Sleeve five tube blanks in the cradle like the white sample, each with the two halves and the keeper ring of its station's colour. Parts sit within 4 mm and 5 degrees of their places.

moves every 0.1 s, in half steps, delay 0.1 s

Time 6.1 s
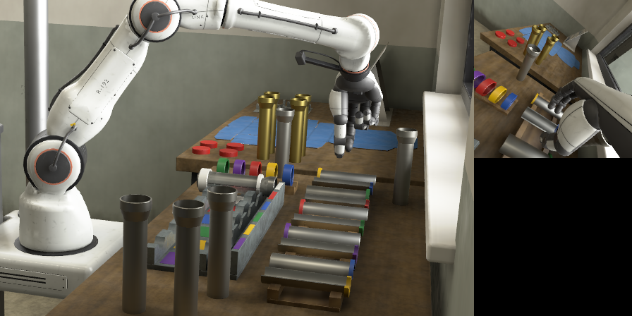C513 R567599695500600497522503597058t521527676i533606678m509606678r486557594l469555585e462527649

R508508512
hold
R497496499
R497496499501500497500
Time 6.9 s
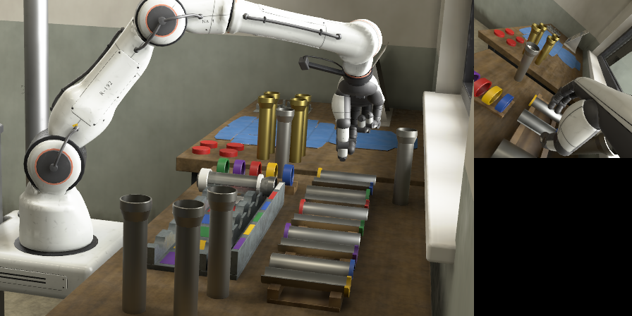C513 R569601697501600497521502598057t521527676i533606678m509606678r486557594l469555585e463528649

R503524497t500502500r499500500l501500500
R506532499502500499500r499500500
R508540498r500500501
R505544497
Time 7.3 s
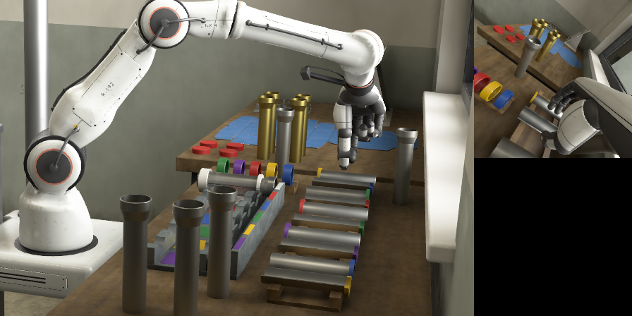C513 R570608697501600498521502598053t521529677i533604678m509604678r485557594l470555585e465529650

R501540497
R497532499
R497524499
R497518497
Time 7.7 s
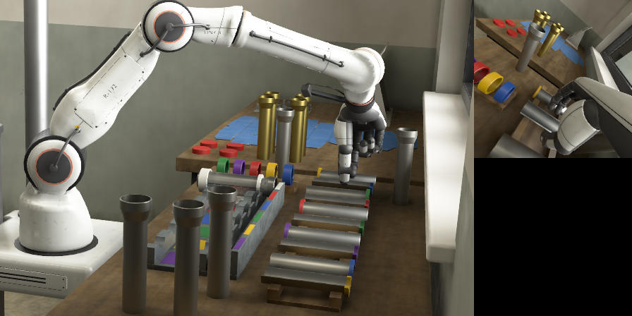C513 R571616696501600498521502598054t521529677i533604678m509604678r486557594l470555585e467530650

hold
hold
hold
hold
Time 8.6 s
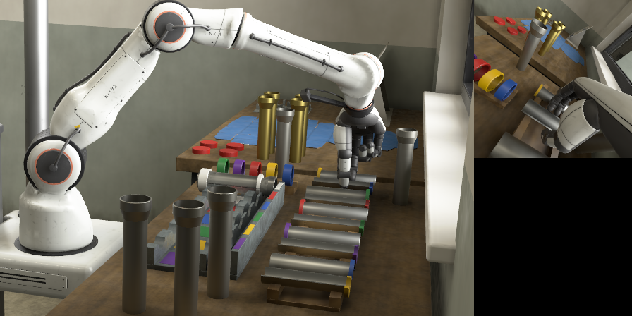C513 R571617696501600498521502598044t521534677i533599678m509599678r486557594l470555585e467530650

Rt500504500m501500500
Rt500504500m500501500
Rt500504500
Rt500504500
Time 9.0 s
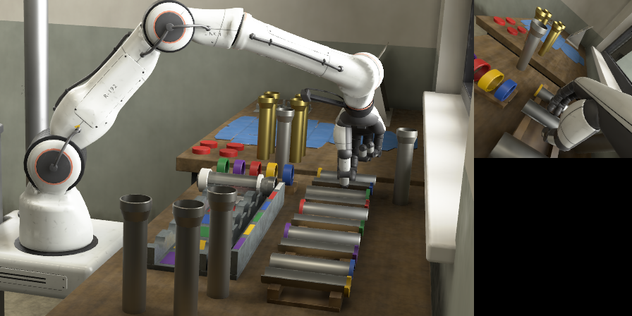C513 R571617696501600498521502598039t521539677i533599678m509599678r486557594l470555585e467530650

Rt500504500
Rt500502499i500497499m500497499r500500499
Rt500507498i500494499m500494498r500501497l500501497
Rt501511497i499492499m500492498r500500496l501500496
R499500498t500505499i500496499m500496499r500500496l501501496
Rt500503499m500498499r500500496l501501496
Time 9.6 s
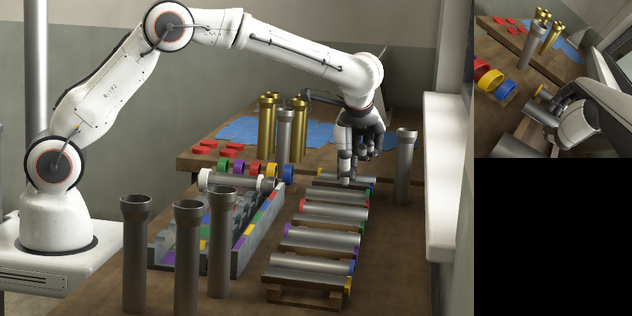C513 R571617696502600498521502598033t522543676i533597678m509596678r486557591l470555582e467530650

Rr500501497
Ri500499500m500499500r500501498l500501498
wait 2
R497498499
hold
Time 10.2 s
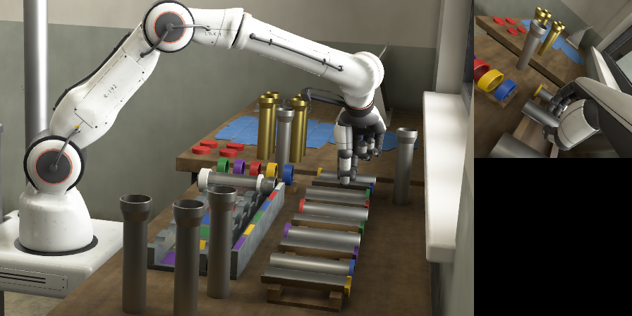C513 R571617696501600498521502598033t522542676i534597678m509597677r486558587l470557578e467531650

Rl500499501
hold
R497498499
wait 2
Ri499498500
Ri500499500
Rt500501500m500499500
Rt500499500i500501500m500501500
Rt500498500i500502500m500502500
Rt500498500i500503500m500503500
Rt500497500i500503500m500503500
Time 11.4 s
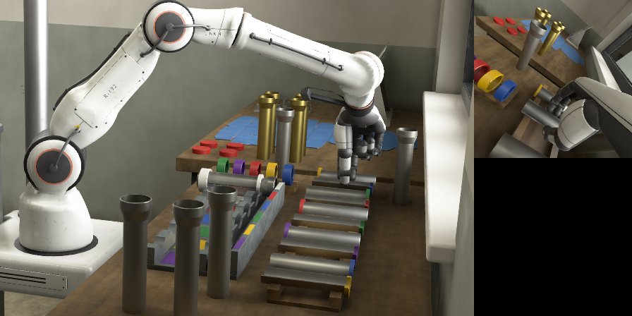C513 R571617696501600498521502598036t521541676i534598678m509598678r486558587l469556579e467531650

Rt500492500i500505500m500505500r500500501l500500501
Rt500491501r500500503l500500502
Rl501499503
Rr500500503l501499504
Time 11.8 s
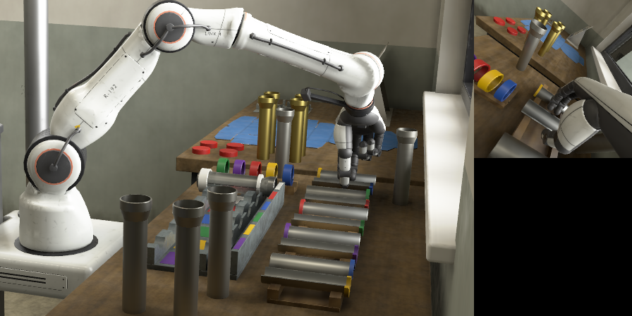C513 R571617696501600498521502598050t521532676i534603678m509603678r486558589l469556581e467531650

Rt500498500r500500503
Rr500500503l500500502
Rr500499502
R498504496
R498510496
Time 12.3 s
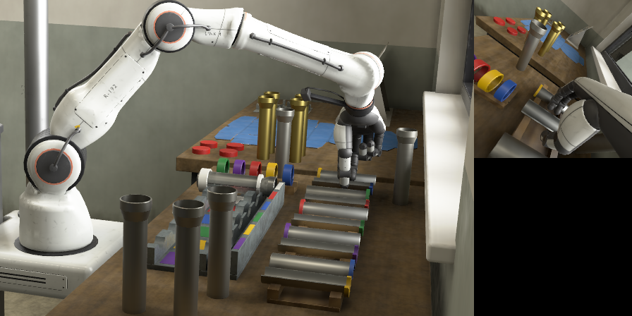C513 R571617696501600498521502598052t521530676i534603678m509603678r486557593l469555584e467531650

R499510498
R500506500
R499502498
hold
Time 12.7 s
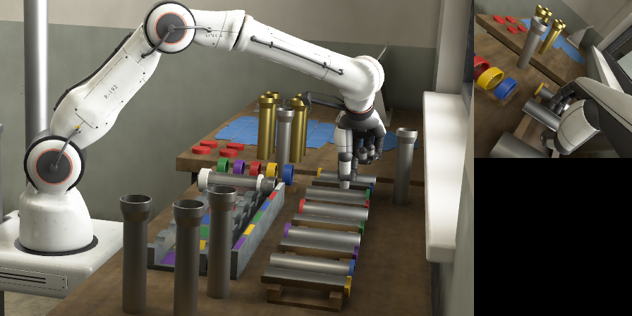C513 R571619696501600498521502598052t521530676i534603678m509603677r486557593l469555584e468531650

hold
hold
Rt500505500i500495500m500496500
hold
Ri500495500m500496500
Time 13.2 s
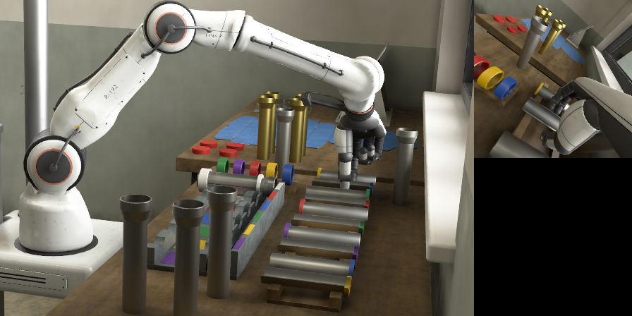C513 R571619696502600498521501598047t521533676i534600678m509601677r486557593l469555584e468531650

Rt500504500i500501500m500496500
Ri500501500m500501500
Rt500504500
Rt500504500m500501500
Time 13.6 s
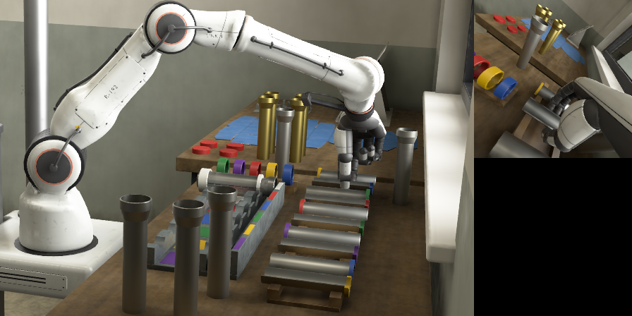C513 R571619696501600498521502598041t521537676i534600678m509599678r486557593l469555584e468531650

R497498499t500504500
Rt500499500
Rt500504499i499497499m500497499r499500499
Rt501510498i499494499m500495499r500500496l501501497
Rt501514497i499493499m500493498r500500496l501501496
Rr500500496
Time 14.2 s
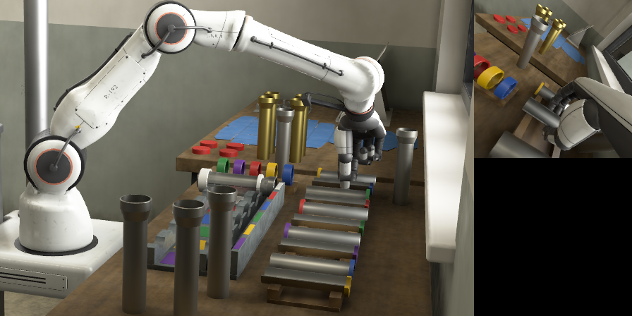C513 R571619696501600498521502598036t521541676i533598678m509598677r486557590l470556581e468531650

Rt501514496i500493498m500493498r500500496l501501497
Rr500500496l501501497
Ri499493499r500501496l501501497
Rt501513497r500501496l500501497
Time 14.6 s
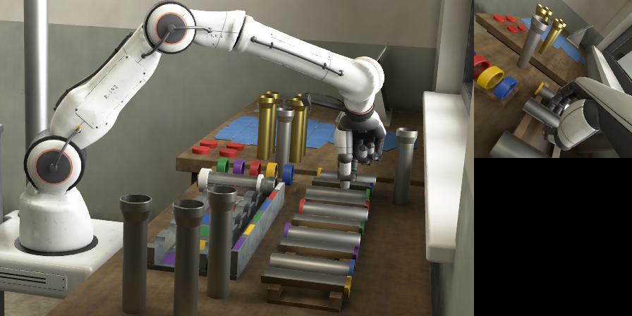C513 R571619696501600498521502598036t521541676i534598678m509598677r486557585l470557577e468531650

hold
Rr499501496l500501497
R497496499
Rr499502498l500501497
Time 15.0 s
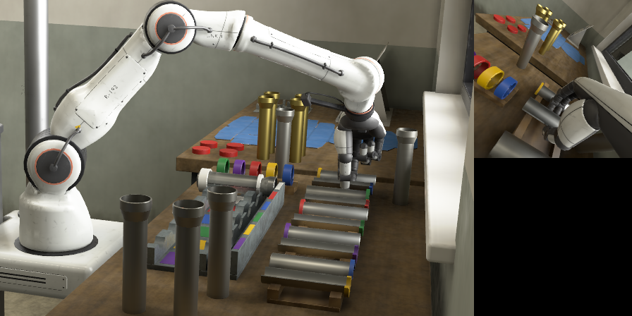C513 R571619696501600498521502598036t521541676i533598678m509598677r486558581l469559574e468531650

hold
Rr500502499
hold
R499492498
R498480496
R497464497
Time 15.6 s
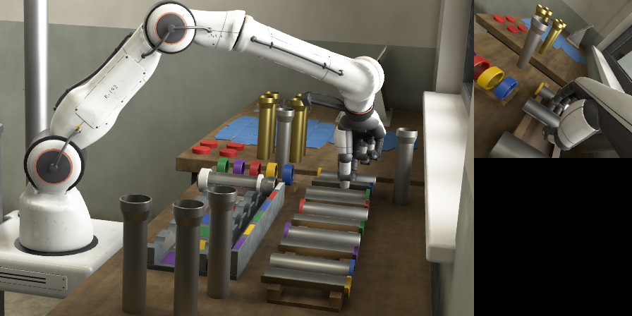C513 R571618696501600498521502598036t521541676i533598678m509598677r486560580l469559572e467531650

R497446497
R493432494
R477432478
R459442464501502502500
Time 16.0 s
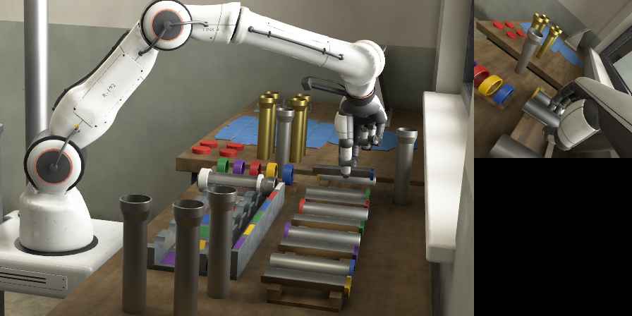C513 R570607695502600498521502598036t521541676i533598678m509598677r486560580l469559572e463528648

R443464453
R433484450
R430492444
R430492444
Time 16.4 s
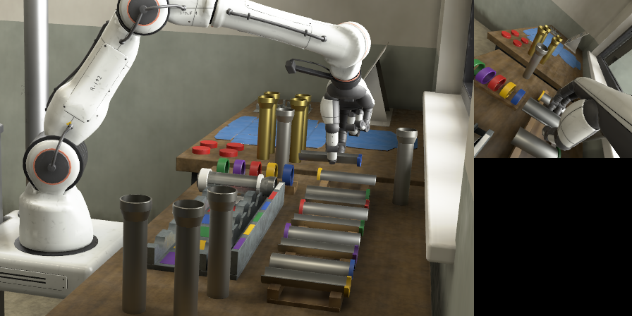C513 R558600685502600499522501597036t521541676i533598678m509598677r486560580l469559572e449520644

R432492443
R431492441
R432492443
R431492446
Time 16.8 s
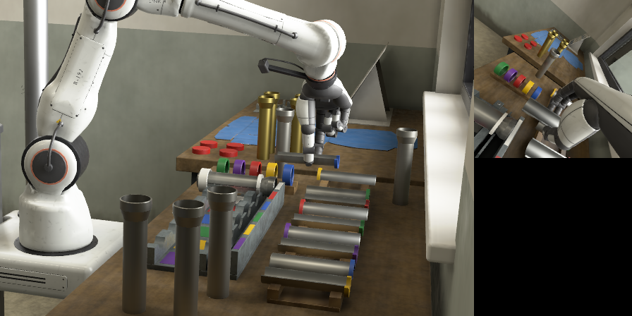C513 R543599673502600499523501597036t521541676i533598678m509598677r486560580l469559572e436515642

R431492446
R428494445
R428500443
R429504442
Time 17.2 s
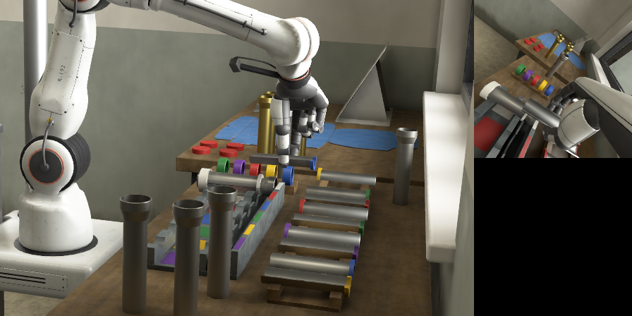C513 R528598661502600499523501597036t521541676i533598678m509598677r486560580l469559572e422512641

R431506446
R432506448
R433504450
R431504450
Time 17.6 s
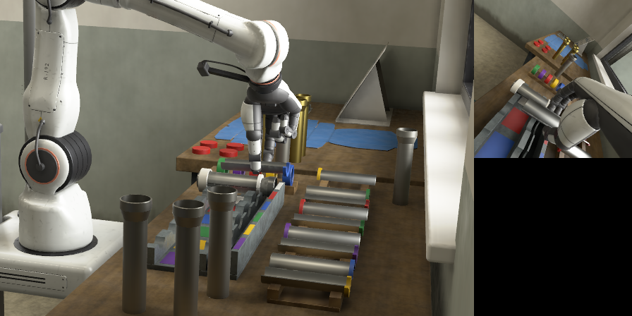C513 R513599649503600499523500597036t521541676i533598678m509598677r486560580l469559572e411511643

R429506447
R433512445
R447526456
R462540469
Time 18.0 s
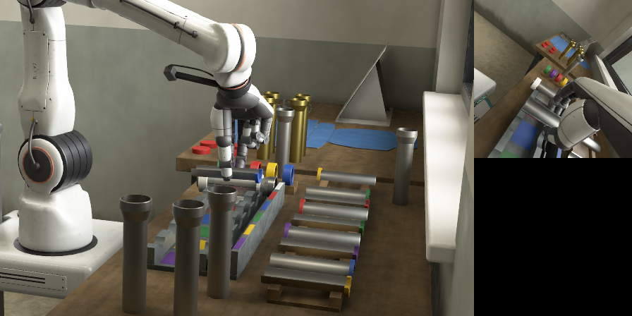C513 R499602638503600499523500597036t521541676i533598678m509598677r486560580l469559572e404512647

R481540482
R494534492
R499518498
hold
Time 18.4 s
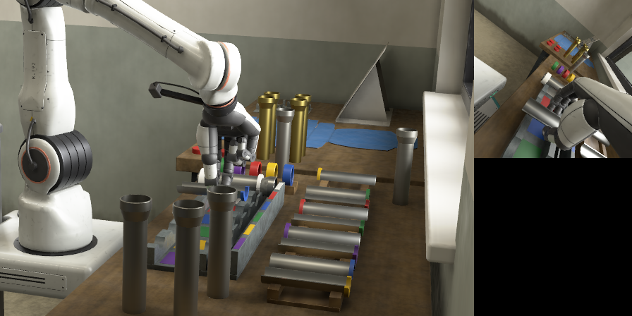C513 R495610635501600499522501597036t521541676i533598678m509598677r486560580l469559572e406512646

hold
hold
hold
R500500500
hold
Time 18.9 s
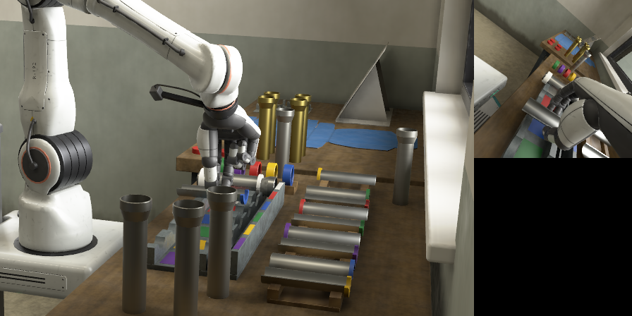C513 R495610635501600498522502597036t521541676i533598678m509598677r486560580l469559572e406512646

R500500500
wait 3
R500500500
R500502500
R500506500
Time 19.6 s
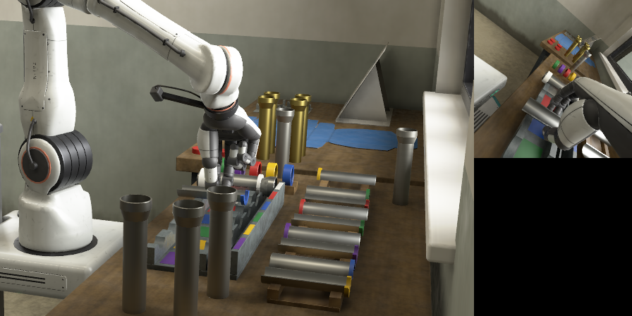C513 R496611635501600498522502597036t521541676i533598678m509598677r486560580l469559572e406512646

R501508502500498500500
R500508504
R499508503
R498510501
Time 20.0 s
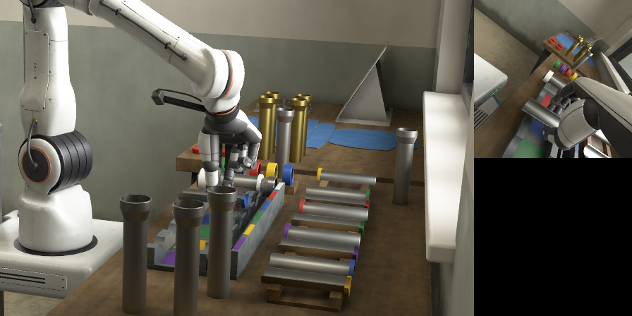C513 R496613636501600498521502598036t521541676i533598678m509598677r486560580l469559572e407512645

R500510500
R500510500
R499510498
R499508498
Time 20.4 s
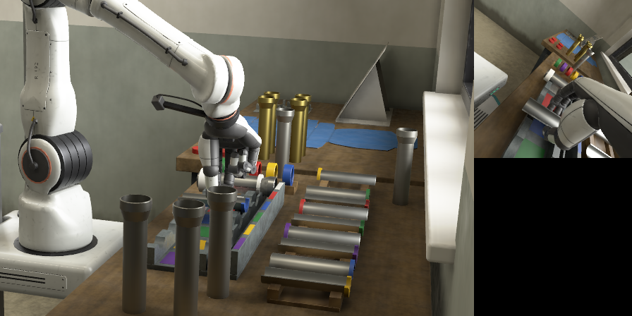C513 R496615636501600498521502598036t521541676i533598678m509598677r486560580l469559572e408511645

R499506498
R498506501
hold
hold
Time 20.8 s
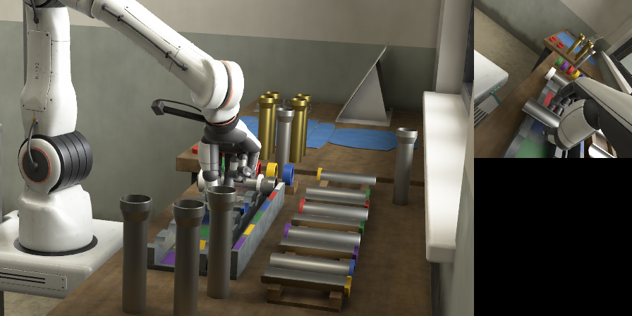C513 R496617636501600498521502598036t521540676i533597678m509597677r486560580l469559572e409511645

Rt500514497i500494499m499495499r500501499
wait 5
Rt500508498i500497499m500497499
Rt500501500i500499500m500499500
Rt500499500i500501500m500501500
Rt500499500i500502500m500502500
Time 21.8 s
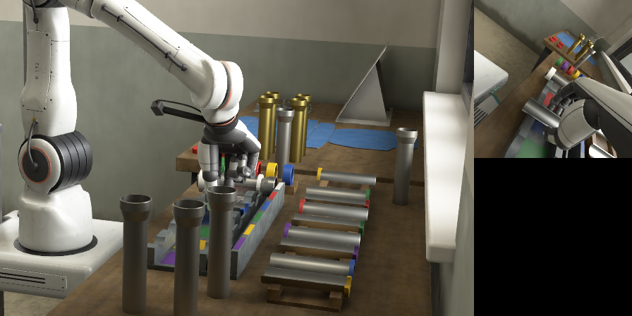C513 R496617636501600498521502598038t521538677i534598678m509598678r486561579l469559572e409511645

Rt500499500i500503500m500503500
Rt500498500i500503500m500503500
Rt500490500i500507500m500507500r500499502l500499502
Ri500504500m500505500r500497509l501497507
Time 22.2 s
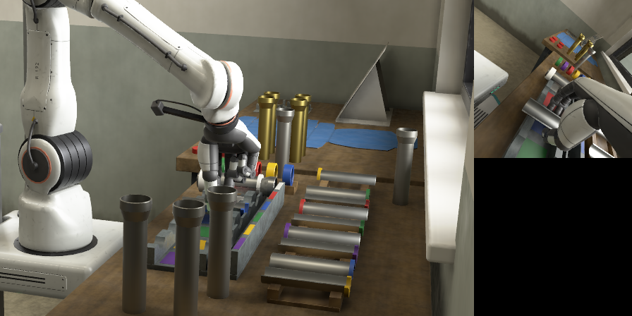C513 R496617636501600498521502598047t521534677i534603678m509603678r486561580l469559572e409511645

Rt501494500m500502500r500499507l500498505
Rr500499504l501498508
Rr500500503
Rl501499505
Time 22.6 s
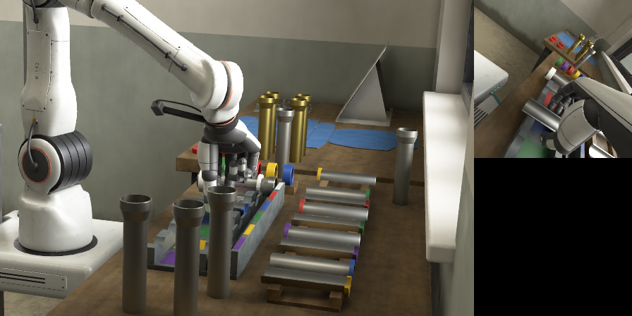C513 R496617636501600498521502598056t521528677i534605678m509605678r486558588l470556582e409511645

R500496500r500500503
R498486501r500500503l500500502
R499474503
R501466502499500498500r500499502
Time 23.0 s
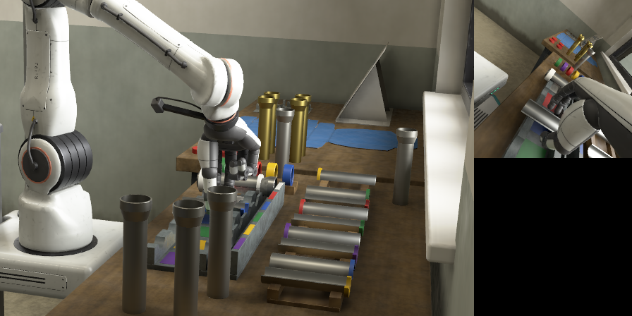C513 R496614636501600498521502598056t521528677i534605678m509605678r486558592l470555584e407512645

R501466502
R498468501r500499502
R497478499
hold
